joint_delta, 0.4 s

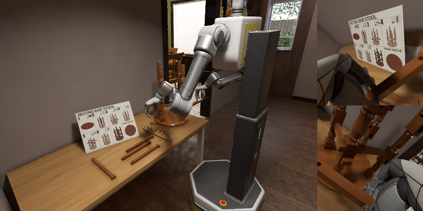R joints 2 43 -67 122 -19 -70 77, 371 -170 820, 0 0 -100, 100 5 0, 14, tips 16 33 134, 25 64 135, 6 64 135, -11 63 131. L joints 0 38 -41 113 -10 -89 94, 460 329 833, 0 0 -100, -70 -72 0, 14, tips 16 -33 133, 26 -64 135, 7 -63 135, -11 -63 131. Torso joints 872. Base. Camera -434 1142 1411, 65 -65 -39, -72 -70 -4

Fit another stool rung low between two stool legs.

R500500500500500500500486t499528489i497484494m500493497r500495498 L513456475493470466503486t494473490i497514495m499508497r500504498 B500500500
